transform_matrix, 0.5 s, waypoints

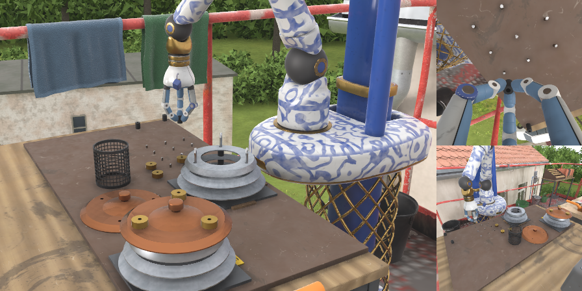R 328 -220 889, 2 0 -100, 51 -86 1, 9, tips 0 -14 146, 10 6 145, -10 6 146. Base. Camera 955 1092 1361, -46 -81 -36, -87 50 0
matrix: 0.862 0.507 0.015 0.328 0.507 -0.862 0.002 -0.220 0.014 0.006 -1.000 0.889; gripper: 0.009; thumb: 0.000 -0.014 0.146; index: 0.010 0.006 0.145; middle: -0.010 0.006 0.146
base: 0.000 0.000 0.000

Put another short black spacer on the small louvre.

matrix: 0.861 0.509 0.008 0.356 0.509 -0.861 0.009 -0.034 0.011 -0.004 -1.000 0.941; gripper: 0.000; thumb: 0.000 -0.001 0.140; index: -0.003 -0.003 0.137; middle: 0.003 -0.003 0.137
